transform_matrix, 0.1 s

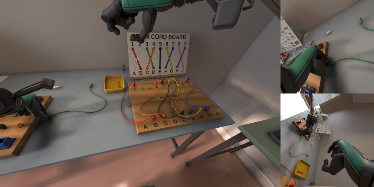R 499 -34 1101, 54 28 -79, -1 94 33, 13, tips 17 27 107, 17 67 108, 6 44 74, -10 40 66, -22 39 59. L 492 299 829, 1 0 -100, -86 -51 -1, 7, tips 15 -31 123, 15 -62 125, 6 -43 74, -10 -40 66, -21 -39 59. Base. Camera 214 -18 1165, 71 -18 -69, -19 -98 6
right matrix: -0.839 -0.007 0.544 0.499 0.173 0.945 0.278 -0.034 -0.516 0.328 -0.792 1.101; gripper: 0.013; thumb: 0.017 0.027 0.107; index: 0.017 0.067 0.108; middle: 0.006 0.044 0.074; ring: -0.010 0.040 0.066; little: -0.022 0.039 0.059
left matrix: 0.506 -0.863 0.011 0.492 -0.863 -0.506 0.004 0.299 0.003 -0.012 -1.000 0.829; gripper: 0.007; thumb: 0.015 -0.031 0.123; index: 0.015 -0.062 0.125; middle: 0.006 -0.043 0.074; ring: -0.010 -0.040 0.066; little: -0.021 -0.039 0.059
base: 0.000 0.000 0.000

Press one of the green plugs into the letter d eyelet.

right matrix: -0.839 -0.007 0.544 0.499 0.173 0.945 0.279 -0.034 -0.516 0.328 -0.791 1.101; thumb: 0.018 0.027 0.107; little: -0.021 0.039 0.059
left matrix: 0.505 -0.863 0.012 0.492 -0.863 -0.505 0.003 0.298 0.004 -0.012 -1.000 0.821; gripper: 0.006; thumb: 0.015 -0.032 0.123; index: 0.015 -0.061 0.125; middle: 0.006 -0.043 0.075; ring: -0.011 -0.040 0.066; little: -0.021 -0.040 0.059
